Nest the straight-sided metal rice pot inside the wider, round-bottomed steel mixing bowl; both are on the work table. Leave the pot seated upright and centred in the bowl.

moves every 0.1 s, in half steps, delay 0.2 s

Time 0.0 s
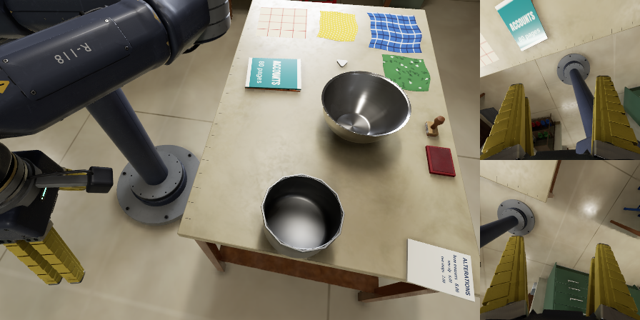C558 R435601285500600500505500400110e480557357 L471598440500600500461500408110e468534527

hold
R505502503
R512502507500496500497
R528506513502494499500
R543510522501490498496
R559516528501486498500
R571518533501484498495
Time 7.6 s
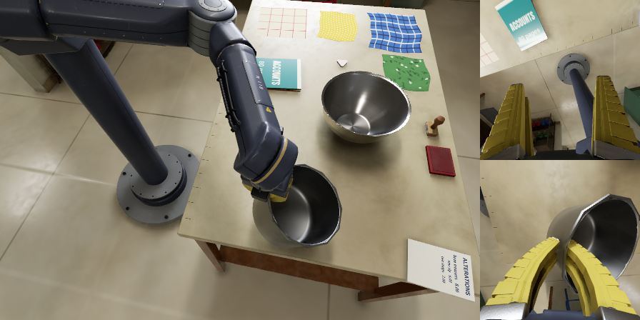C558 R510651321507598519593500462002e480590392 L471598441500600500461500408110e468534527

hold
hold
R500498500499500498500
Re506470500
Re510438499
Re511422495
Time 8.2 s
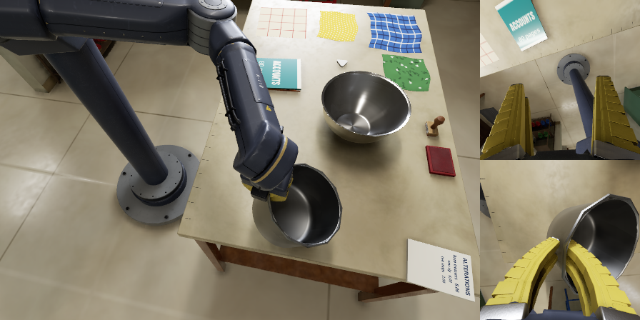C558 R510650321508598519593500462002e481588392 L471598440500600500461500408110e468534527

Re510422491
Re507422486
Re503422481
Re502422477
Re499424471
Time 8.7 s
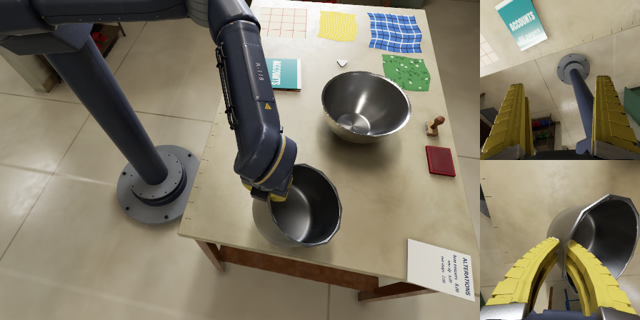C558 R510650321508598519593500462002e483568389 L471598441500600500461500408110e468534527

Re495426466
Re492428463
R500494500499498498500e493448473
R501490502e495474489
R501484502499498498500e498484501
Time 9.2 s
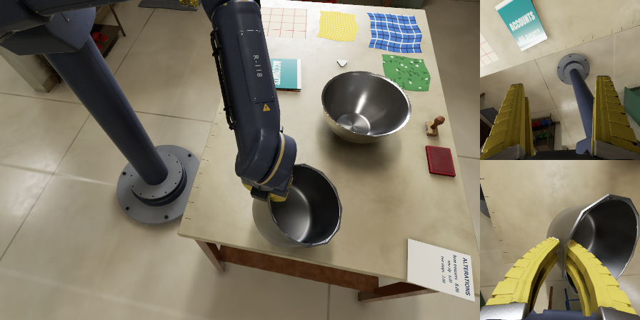C558 R510650321508598519593500463002e482550381 L471598440500600500461500408110e468534527

R503478503499498496500
R503470505498496494500
R506466509498494494500
R509462512499494496500
R515458517498494494500
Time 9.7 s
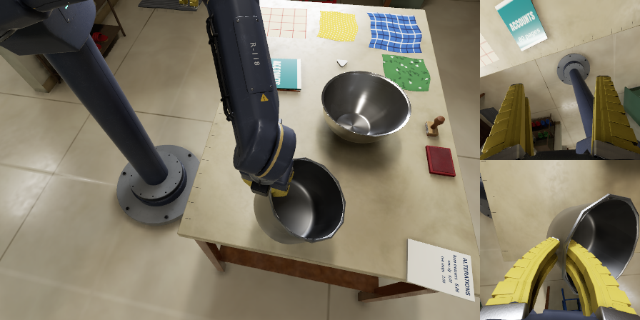C558 R511644323510598519594497466002e481545383 L471598440500600500461500408110e468534527

R519458524500492494500
R522458529500492492500
R526460535498490492500
R531460539498490492500
R537462546500490492500e490474532
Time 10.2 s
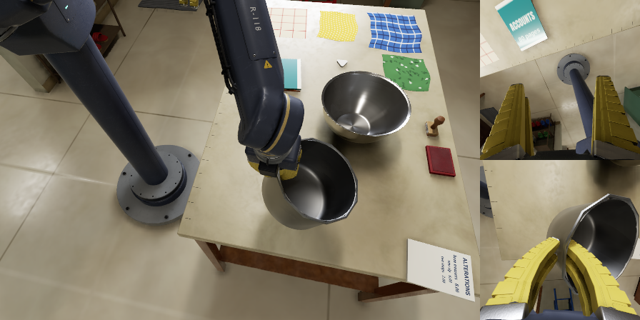C558 R516634329514597519596492473002e479537389 L471598440500600500461500408110e468534527

R540466551499490490500e488476534
R546470558499490490500e490482540
R548474564499490490500e490490542
R553480567499488490500e491498544
R556484570499488488500e493502543
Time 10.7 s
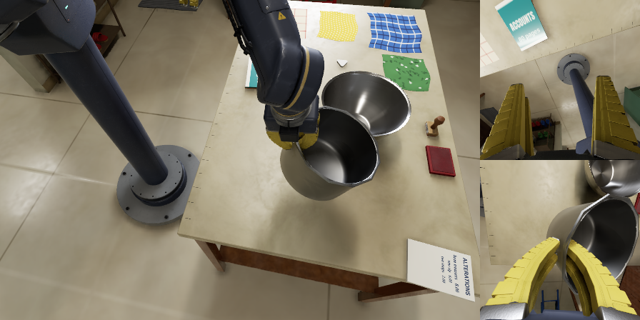C558 R527625344519596520597485482002e476533400 L471598441500600500461500408110e468534527

R559488573499488488500e492508541
R557492574499488490500e494510539
R557494574499488490500e492496525
R554498573499490488500e491484513
R553500569499490488500e493484506
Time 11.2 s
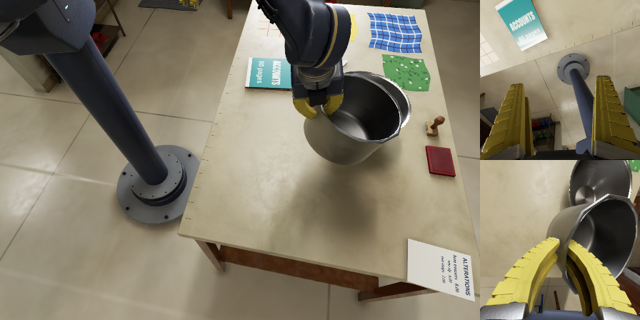C558 R542623363524595521597477493002e474534409 L471598441500600500461500408110e468534527

R550502565499490490500e497492503
R547506560499490490500e499500502
R541508555499490490500e501504502
R538510550499490490500e502504499
R535512545499490490500e502508499
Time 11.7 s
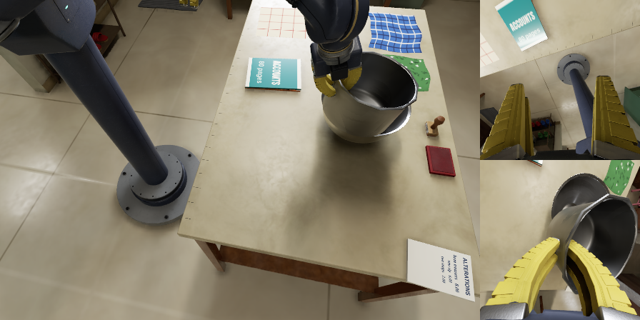C558 R555625380529593523595470502002e474533411 L471598440500600500461500408110e468534527

R529512538499492490500e503506497
R525510531500492492500e503506497
R521508525500494492500e503506495
R516510523500494494500e503504495
R511508518498496494500e501502496
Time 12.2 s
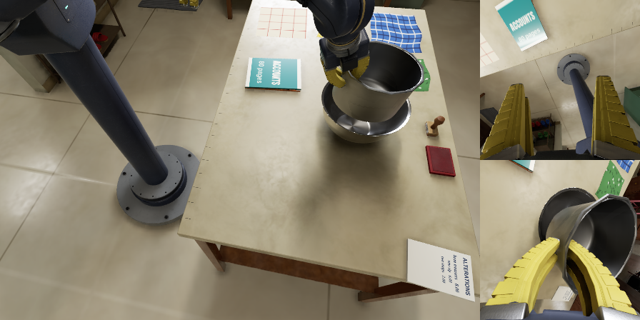C558 R563628390533591524593464510002e475535410 L471598440500600500461500408110e468534527

R507504513498496494500
R504502507
R503502503
hold
hold
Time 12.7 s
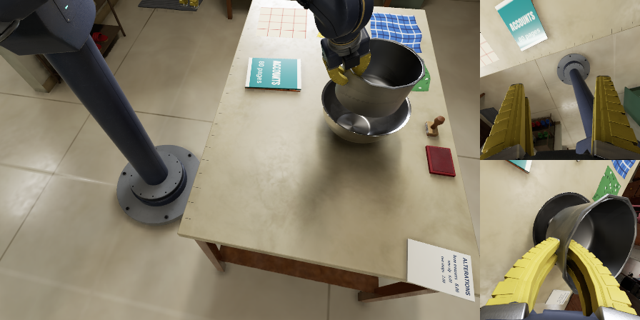C558 R565630393535591525591462513002e475536410 L471598440500600500461500408110e468534527

R500498500
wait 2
R500500500501498498500
R500504500
R502510499
R502516501
R502522501
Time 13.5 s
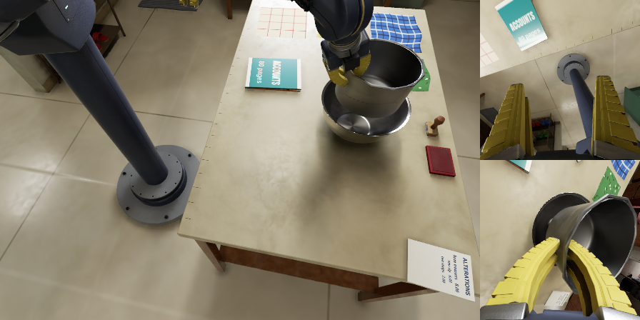C558 R565631393535590525591461514002e475537410 L471598440500600500461500408110e468534527

R502526501501500498500
R502530501
R502532501501502496500
R502532501503502495500e505528503
R502534501e506536507
